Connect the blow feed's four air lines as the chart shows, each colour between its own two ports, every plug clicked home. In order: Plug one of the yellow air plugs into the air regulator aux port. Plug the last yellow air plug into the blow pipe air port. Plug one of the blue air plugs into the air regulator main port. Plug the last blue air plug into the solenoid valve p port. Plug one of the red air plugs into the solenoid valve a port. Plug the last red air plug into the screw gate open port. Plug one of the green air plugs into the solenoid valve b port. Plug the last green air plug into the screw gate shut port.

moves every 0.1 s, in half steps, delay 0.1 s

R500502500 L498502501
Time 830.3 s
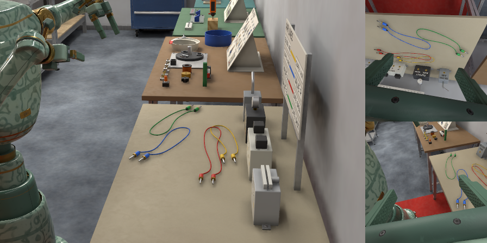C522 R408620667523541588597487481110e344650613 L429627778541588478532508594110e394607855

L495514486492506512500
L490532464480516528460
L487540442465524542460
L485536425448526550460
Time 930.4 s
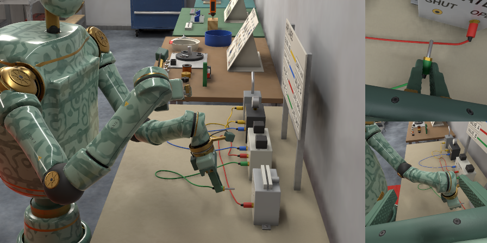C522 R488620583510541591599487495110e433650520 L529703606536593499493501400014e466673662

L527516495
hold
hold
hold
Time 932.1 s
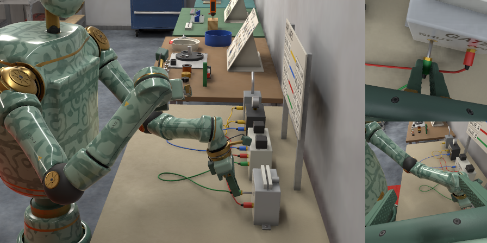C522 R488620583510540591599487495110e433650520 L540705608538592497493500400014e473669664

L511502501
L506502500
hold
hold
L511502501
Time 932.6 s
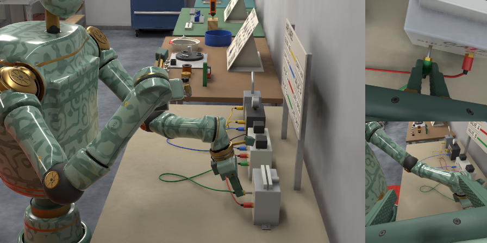C522 R488620583510540591599487495110e433650520 L541705608538592497493500400014e474668664

L521502500
L526502499
L526502499
L521502500
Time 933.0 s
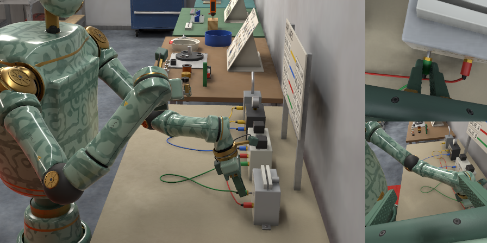C522 R488620583510541591599487495110e433650520 L544705608537593497493500400014e476664663

hold
hold
hold
L516502500
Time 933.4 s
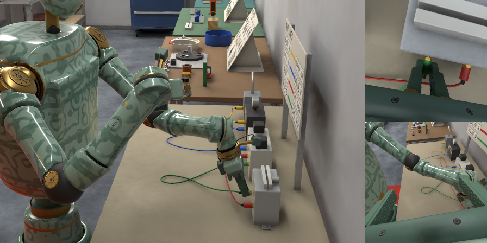C522 R488620583510540591599487495110e433650520 L546705608538593497493500400014e477664663

L524502500
L521502500
hold
hold
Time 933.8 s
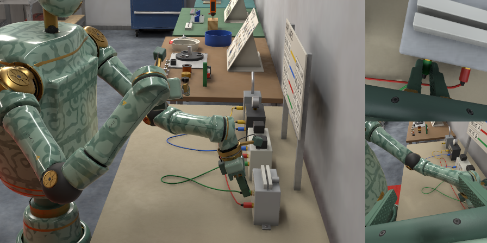C522 R487620583511541591599486495110e433650520 L546705608537593498493500400014e478662662

hold
L508502501
L498502501
hold
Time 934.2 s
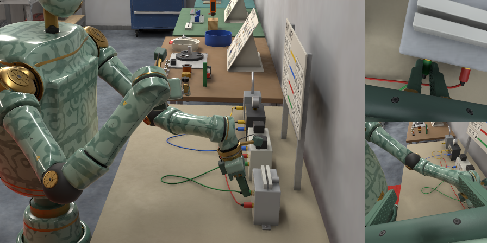C522 R488620583510540591599487495110e433650520 L546705608537593497493500400014e477663662

L498502501
hold
hold
hold
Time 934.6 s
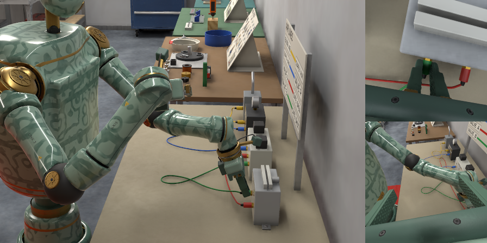C522 R488620583510540591599487495110e433650520 L546705608538592497493500400014e477664663

hold
Le511492509
L498500501e523484520
Le530480525
Le532476525
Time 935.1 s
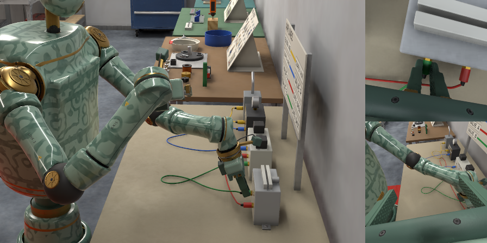C522 R488620583510540591599487495110e433650520 L546705608538592497493500400013e481661666

L499500498e532472525
Le531468520
L499498498e530464519
Le529462517
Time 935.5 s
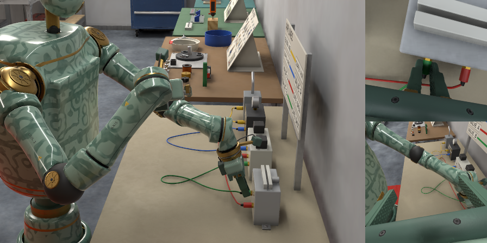C522 R488620583510541591599487495110e433650520 L546705608538593498493500400013e487654671

L500498500499500498516e521470511
L503498500e510484505
L497484500e507492508
L483460502e509492516
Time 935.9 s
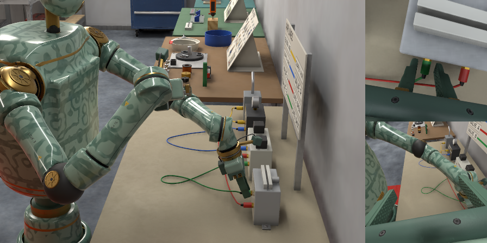C522 R488620583510540591599487495110e433650520 L546704608538592497493500400029e490650673

L463442503e511492525
L441438506
L427442508
L420448506
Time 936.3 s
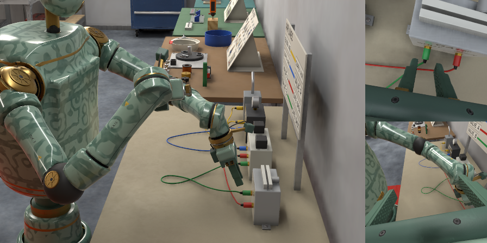C522 R488620583510540591599487495110e433650520 L536692608539592497493499400029e492649679

L420454506
L427462505
L447476504
L476490503
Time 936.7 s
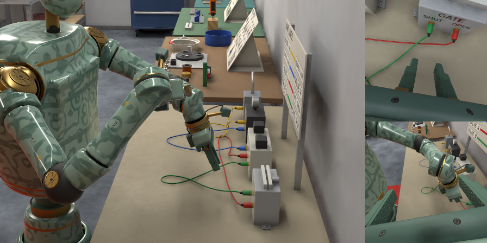C522 R488620583510540591599487495110e433650520 L520682609539592497493499400029e493648682

hold
hold
hold
hold
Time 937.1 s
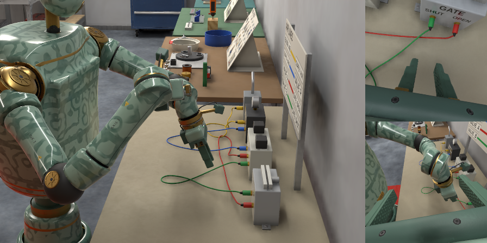C522 R488620583510540591599487495110e433650520 L519681610538592497493500400029e493648682

hold
L499502498
hold
L499500498
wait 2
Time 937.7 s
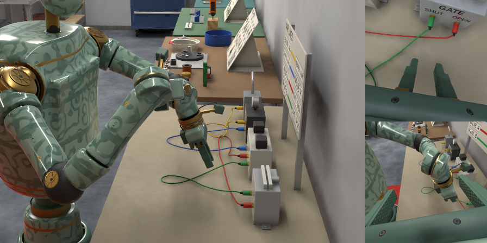C522 R488620583510540591599487495110e433650520 L518681609538592497493500400029e493648681

L498502501
hold
hold
hold
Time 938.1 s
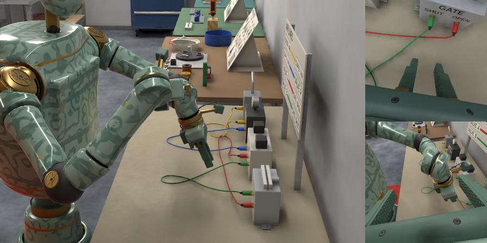C522 R488620583510540591599487495110e433650520 L518681609538592497493500400029e493648681

hold
hold
hold
hold
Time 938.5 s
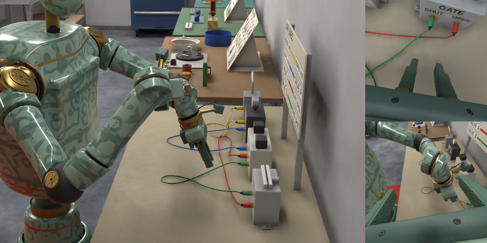C522 R488620583510540591599487495110e433650520 L518681609538592497493500400029e493648681

done
